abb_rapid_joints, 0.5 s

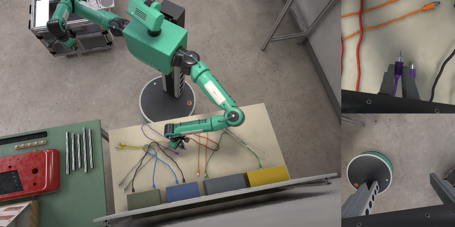R joints 47 90 -15 129 -69 114 -137, 347 -434 375, 0 0 -100, 0 -100 0, 110. L joints 94 69 -119 122 63 -88 145, 451 430 87, 3 41 -91, 100 -6 0, 13. Torso joints 676. Base. Camera 729 568 1546, -28 -21 -94, -53 84 -3
T_ROB_R: MoveAbsJ [46.9,89.8,-15.2,128.8,-69.0,114.2,-136.6], vmax, fine, tool0;
T_ROB_R: g_MoveTo 110.0;
T_ROB_L: MoveAbsJ [94.3,68.7,-118.8,122.1,62.6,-87.7,145.2], vmax, fine, tool0;
T_ROB_L: g_MoveTo 13.3;
Set_torso [676.5];
Set_base [0.0,0.0,0.0];

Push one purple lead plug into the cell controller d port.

T_ROB_R: MoveAbsJ [47.0,89.3,-15.0,128.6,-69.1,114.7,-136.4], vmax, fine, tool0;
T_ROB_L: MoveAbsJ [101.2,86.4,-119.0,123.0,55.9,-81.7,109.2], vmax, fine, tool0;
T_ROB_L: g_MoveTo 0.0;
Set_torso [675.0];
Set_base [-0.1,-0.1,0.0];
